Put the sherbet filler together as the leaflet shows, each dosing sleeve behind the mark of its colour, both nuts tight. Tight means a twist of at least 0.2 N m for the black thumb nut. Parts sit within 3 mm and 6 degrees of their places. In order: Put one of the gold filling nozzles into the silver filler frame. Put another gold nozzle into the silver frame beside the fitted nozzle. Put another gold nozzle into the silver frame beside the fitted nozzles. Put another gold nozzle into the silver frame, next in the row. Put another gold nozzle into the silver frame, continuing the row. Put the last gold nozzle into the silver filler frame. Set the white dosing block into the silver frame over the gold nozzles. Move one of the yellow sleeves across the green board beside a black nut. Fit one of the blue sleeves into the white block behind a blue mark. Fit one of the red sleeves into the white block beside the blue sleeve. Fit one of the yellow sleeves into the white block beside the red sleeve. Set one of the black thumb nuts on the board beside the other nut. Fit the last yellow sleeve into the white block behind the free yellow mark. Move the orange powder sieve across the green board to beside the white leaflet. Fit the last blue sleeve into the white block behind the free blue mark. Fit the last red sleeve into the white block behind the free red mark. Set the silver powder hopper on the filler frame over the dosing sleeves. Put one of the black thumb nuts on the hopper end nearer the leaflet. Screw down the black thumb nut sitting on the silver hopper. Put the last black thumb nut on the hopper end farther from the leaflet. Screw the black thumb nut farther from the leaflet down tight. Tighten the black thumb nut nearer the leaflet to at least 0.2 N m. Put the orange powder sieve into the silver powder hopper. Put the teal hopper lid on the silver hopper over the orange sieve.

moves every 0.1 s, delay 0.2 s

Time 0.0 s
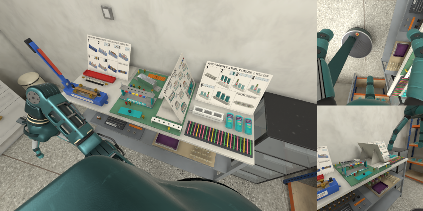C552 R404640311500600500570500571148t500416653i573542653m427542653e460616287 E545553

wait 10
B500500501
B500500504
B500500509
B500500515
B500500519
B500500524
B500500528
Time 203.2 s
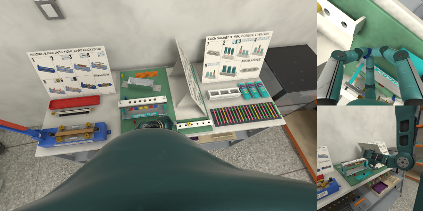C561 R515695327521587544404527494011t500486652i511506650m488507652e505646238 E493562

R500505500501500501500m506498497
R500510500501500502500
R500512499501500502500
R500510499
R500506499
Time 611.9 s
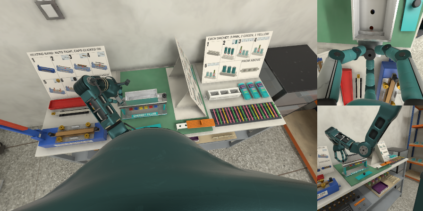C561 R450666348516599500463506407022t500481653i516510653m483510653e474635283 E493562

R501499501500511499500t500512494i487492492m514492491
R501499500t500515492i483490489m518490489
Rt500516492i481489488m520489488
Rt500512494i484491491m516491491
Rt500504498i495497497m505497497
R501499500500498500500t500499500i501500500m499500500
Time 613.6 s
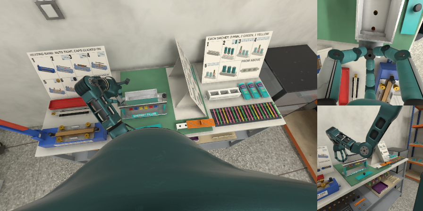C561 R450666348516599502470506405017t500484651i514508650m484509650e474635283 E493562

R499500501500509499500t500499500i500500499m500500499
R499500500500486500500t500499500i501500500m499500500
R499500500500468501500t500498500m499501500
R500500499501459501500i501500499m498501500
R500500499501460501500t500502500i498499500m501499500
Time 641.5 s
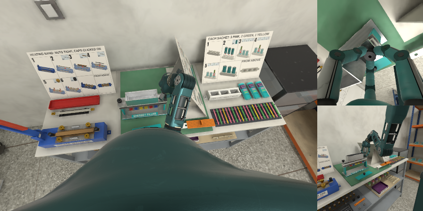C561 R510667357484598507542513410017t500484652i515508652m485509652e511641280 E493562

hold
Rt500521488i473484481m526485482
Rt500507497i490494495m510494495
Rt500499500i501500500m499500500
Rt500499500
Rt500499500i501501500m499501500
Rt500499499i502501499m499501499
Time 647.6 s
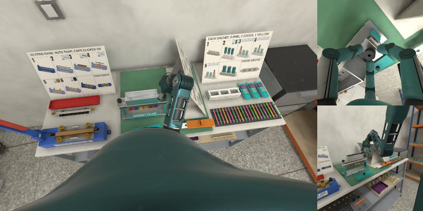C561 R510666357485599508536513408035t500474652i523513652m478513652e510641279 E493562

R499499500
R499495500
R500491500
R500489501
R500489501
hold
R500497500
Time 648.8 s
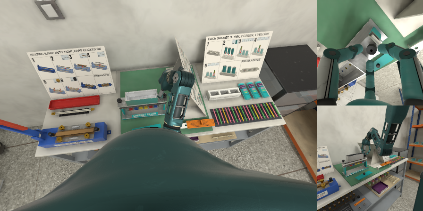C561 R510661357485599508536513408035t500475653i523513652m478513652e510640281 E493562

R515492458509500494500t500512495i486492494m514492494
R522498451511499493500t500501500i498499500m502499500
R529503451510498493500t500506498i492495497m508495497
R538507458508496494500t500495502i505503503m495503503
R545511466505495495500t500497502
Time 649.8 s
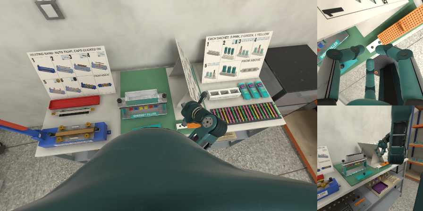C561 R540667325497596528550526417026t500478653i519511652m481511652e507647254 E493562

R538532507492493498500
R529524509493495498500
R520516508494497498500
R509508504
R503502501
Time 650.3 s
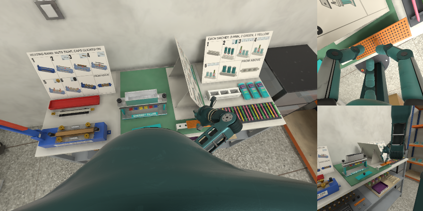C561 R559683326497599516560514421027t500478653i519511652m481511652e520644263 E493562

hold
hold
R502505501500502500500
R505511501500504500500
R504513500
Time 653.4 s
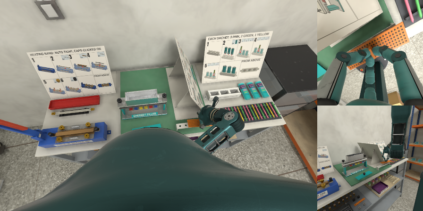C561 R562683326498599514558512420002t500493652i512507653m493504650e522643265 E493562

R499499500t501510494i481488488m511496494
R493492497501500500500t501510495i481488488m511496494
R484484493502501501500t501510495i481488488m511496494
R473474491502501502500t501510495i481488488m511497494
R465467492502501503500t501510494i481488487m512497494
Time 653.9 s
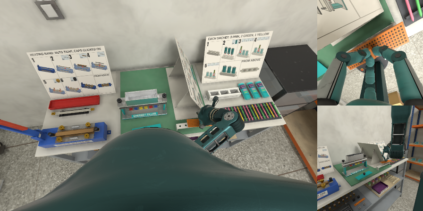C561 R561682326498599514558513420002t500493651i512507653m493504651e521643264 E493562

R460464495501501503500t501510494i481487487m512497494
R459464500500502503500t501510494i481487487m512497494
R457465506498502502500t501510494i481487487m511497494
R455467511497501502500t501510494i481487487m511498494
R453471515496500502500t501510494i481487487m511498494
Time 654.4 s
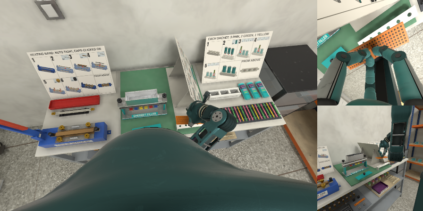C561 R541664323495598517555517418002t500493651i512507653m493504651e514645260 E493562

R453474519495499501500t501510495i481487487m511498495
R452478524495499501500t501510495i480487487m511498495
R452481527495498501500t501510495i480487487m511498495
R452484528495498501500t502510495i480487487m511498495
R453485527496498501500t502510495i480487487m511499495
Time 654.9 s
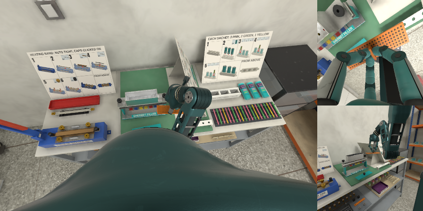C561 R520651330494599510555511417002t500493651i512507653m493504651e512644270 E493562

R454486527496499501500t502510495i480487487m511499495
R455487527495499501500t502510495i480487487m511499495
R456490528494498500500t502510494i480487486m511499495
R458494528494498500500t502509494i480487486m511499495
R464501524495498500500t502509494i480487486m511500495
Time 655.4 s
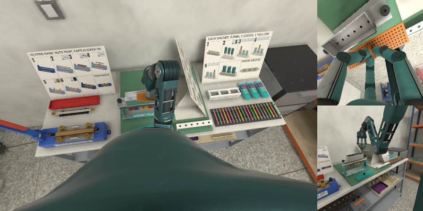C561 R493643345493600499558503418002t500493652i512507653m493504651e505638288 E493562

R473507517496498500500t502509495i480486486m510500495
R485513509t502509495i480486486m510500495
R495515503500500500500t502509495i480486486m510500495
R500511500t502509495i480486486m510500496
Rt502509495i480486486m510500496
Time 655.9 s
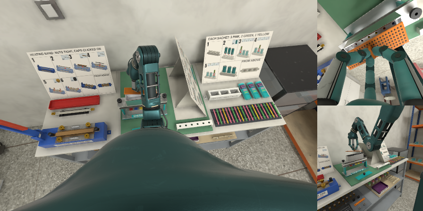C561 R479646354494599491560496420002t500493651i511507653m493504651e498632297 E493562

Rt502509495i480486486m510501496
Rt502509495i480486486m510501496
R500500499t502509495i480486486m510501496
R500501497502498500500t502509495i480486485m510501496
R500502496504497500500t502509495i480486485m510501496
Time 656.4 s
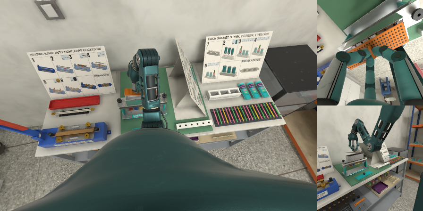C561 R479648354494599491560497420003t500493651i511507653m493504651e497633295 E493562

R499504496504497501500t502509495i480486485m510501496
R499505498503498501500t502509495i480486485m510502496
R500507500t502509495i480486485m510502496
R500506501t502509495i480486485m510502496
R500504501t502509495i480486485m510502496
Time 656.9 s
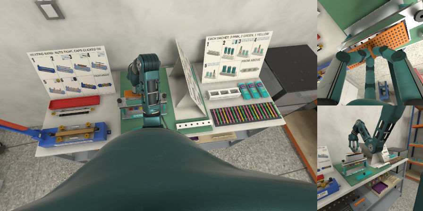C561 R478650353493600496563501422002t500493651i511507653m493504651e498635292 E493562

Rt502509495i480486485m510502496
Rt502509495i480485485m510502496
Rt502509495i480485485m510502496
Rt502509495i480485485m510502496
R502501500501500500500t502509495i480485485m510502496
R503503499502501499500t502509495i480485485m510502496
R503505499502501499500t502509495i480485485m510502496
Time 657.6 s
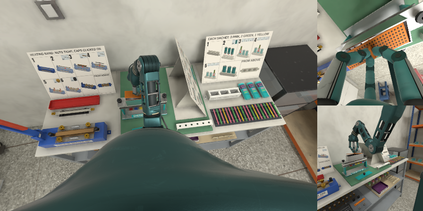C561 R479651353493600496563501422002t500493651i511507653m493504651e498636291 E493562

R501506499502500499500t502509495i480485485m510502496
R500506500502500498500t502509495i480485485m510502496
R500506499502500498500t502509495i480485485m510502496
R500506499502500497500t502509495i480485485m510502496
R499505500502500496500t502509495i480485485m510502496
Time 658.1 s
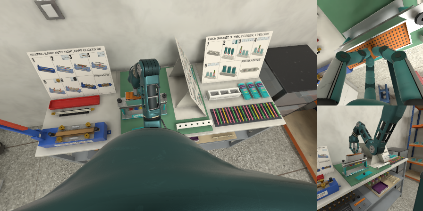C561 R479653353495600499563503422002t500493651i511507653m493504651e498637288 E493562

R499505500501500495500t502509495i480485485m510502496
R499506499501500495500t502509495i480485485m510502496
R499506499501500496500t502509495i480485485m510502496
R499506500501500496500t502509495i480485485m510502496
R499506500501500497500t502509495i480485485m510502496
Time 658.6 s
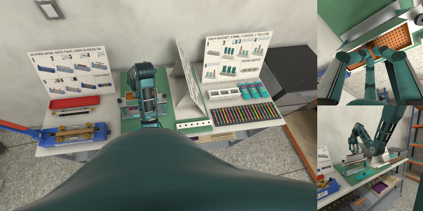C561 R479656353502600502563500422002t500493651i511507652m493504650e497639286 E493562

R499506500500500498500t502509495i480485485m510502496
R499505500t502509495i480485485m510502496
Rt500509495i485491491m513493492
R500500499
hold
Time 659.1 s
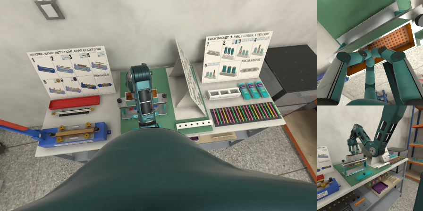C561 R478659353507600503563498422000t500495650i509505651m493504651e495639284 E493562

Rt500507496
R500500500
hold
hold
R500499500t500507496i487492492m511494493
R500497500t500501499i493496496m505497497
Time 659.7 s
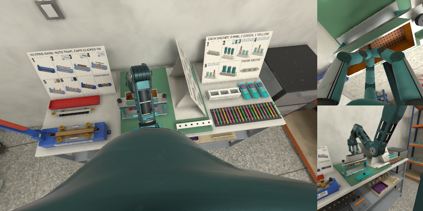C561 R478659353507600503562498422000t500495650i508505651m493504650e495639284 E493562

R500492500t500493501i502501500m497502501
R500488500t500492502i504502501m496503502
R500485500t500488502i508505501m491505502
R500485500t500489501i510506501m490506501
R499490500
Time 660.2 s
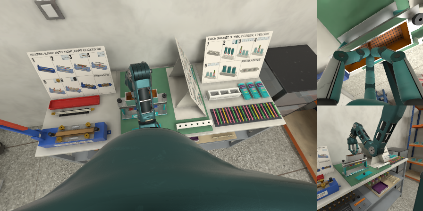C561 R479655353507600503562498422006t500488652i510506652m490506652e495639286 E493562

Rt500496500
hold
hold
R503496489501500500500
R505494476501499501500t500497500i502501500m498501500
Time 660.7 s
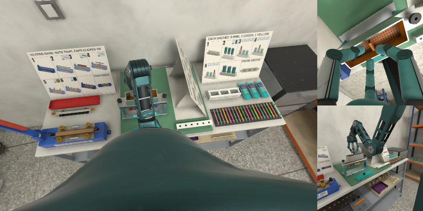C561 R478652352507600503562498422026t500479652i519511652m481511652e495637288 E493562

R507497463501498502500t500494500i505503500m495503500
R508504457501498502500
R508518456500498502500
R508532460499498502500
R507542467499498502500
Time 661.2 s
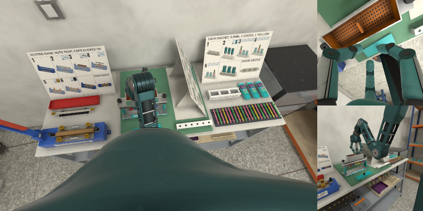C561 R481652337504600506564502423036t500473652i523513652m477513652e497642278 E493562

R507547473499499502500
R505551477498499501500
R504551480498499501500
R503548486498499501500
R503542492498499501500
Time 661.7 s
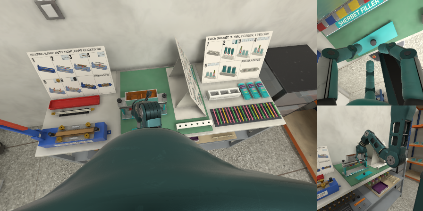C561 R485675322501600503566502425038t500473652i524514652m476514652e502647250 E493562

R502533497498499500500
R501522499
R500511500
hold
R499500500
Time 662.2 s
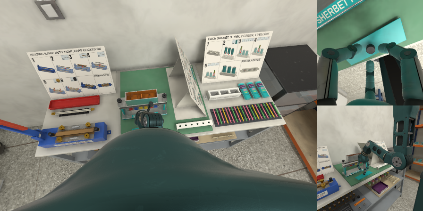C561 R486692319500600500567500426038t500473652i524514652m476514652e502647241 E493562

hold
R500501500
R500505499500501500500
R500510499500503500500
R499512499
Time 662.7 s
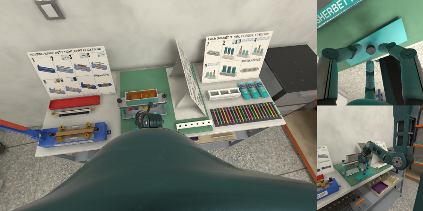C561 R485693319500600500567500426038t500473652i524514652m476514652e502646241 E493562

R499510500
R500506500
hold
hold
Rt500503500i498499500m502499500
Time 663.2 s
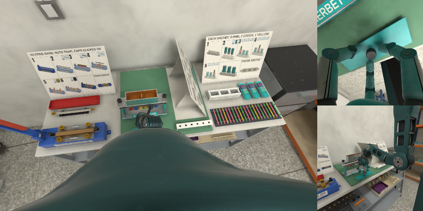C561 R485697318500600500565500424038t500473652i524514652m476514652e503646240 E493562

Rt500505500i496498500m504498500
hold
Rt500505500i496498500m504498500
Rt500505500i496498500m504498500
Rt500505500i496498500m504498500
Rt500505500i496498500m504498500
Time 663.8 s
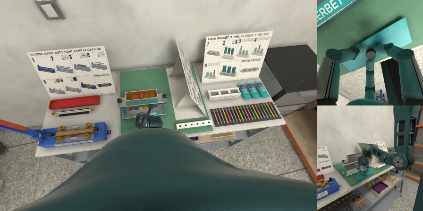C561 R485697318500600500565500424028t500479652i520511652m480511652e503646239 E493562

Rt500505500i496498500m504498500
Rt500505500i499500500m504498500
Rt500500499m504497500
Rt500503498i495497498m503498498
Rt500509496i487493494m510494494
Rt500513494i483490491m514492491
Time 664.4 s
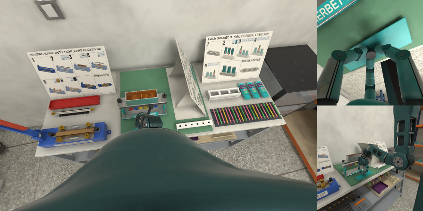C561 R485697318500600500565500424019t500484653i517510653m485508653e503646239 E493562

hold
hold
R499490500t500511495i485491492
R499480500
R499470500501500501500
R500464501502501501500t500512494i484490491m514492492
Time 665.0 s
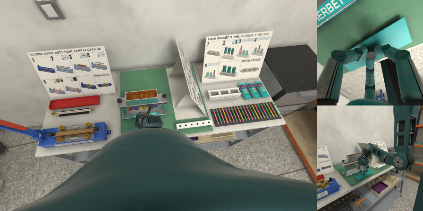C561 R485695318500600500565500424016t500486652i516509652m486508652e503646239 E493562

R500455506502502500500t500513493i482489489m516491490
R499450513501502500500t500515492i480488488m518490489
R497447518500502501500t500516492i479488487m519489488
R495448522500503501500
R494450524
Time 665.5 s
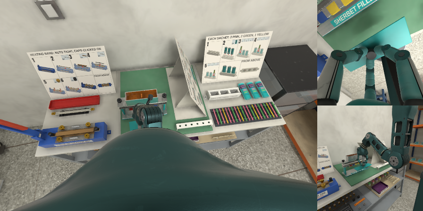C561 R485673322499600503564503423015t500486652i516509652m486508652e502647246 E493562

R494452526499502500500
R495457529498502501500
R496464534498502501500
R496476540496501501500
R496487544493499501500
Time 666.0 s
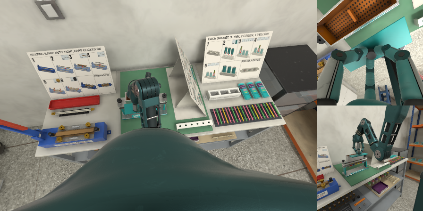C561 R482649335498600502560503420015t500486652i516509652m486508652e499643274 E493562

R496499538492499500500
R497508528494499500500
R497514515
R499515505
R500510499500500500500
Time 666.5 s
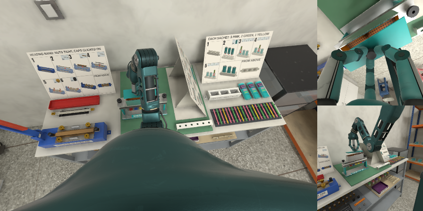C561 R480647352498600491561494421015t500486652i516509652m486508652e497633295 E493562

R500504499
hold
hold
R500500500501500500500
R499500499501502499500
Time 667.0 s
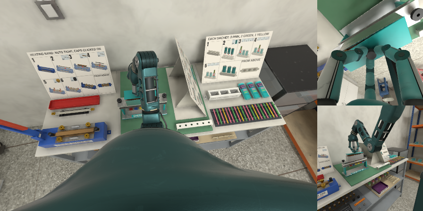C561 R479650353497600491561494421015t500486652i516509652m486508652e497634294 E493562

R499500499501503498500
R498502500501503498500
R499504501501501499500
R500504501501500500500
R502502501502500500500t500515492i479487487m519490489
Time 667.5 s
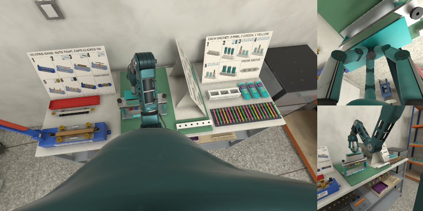C561 R479651353499600492558494419015t500486652i516509652m486508652e496635293 E493562

R501502499504500499500
R499503498506500498500
R498503498505500498500
R499502498504500499500
hold
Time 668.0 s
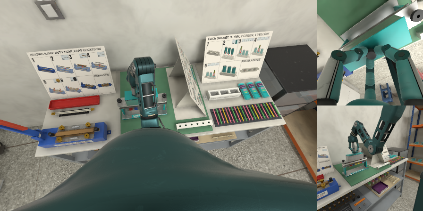C561 R479653353501600499558498419015t500486652i515509652m486508652e496636290 E493562

R500501499501500500500
R500500500
hold
hold
Rt500511494i484490490m514493492
R500500500t500504499i494496498m505497498
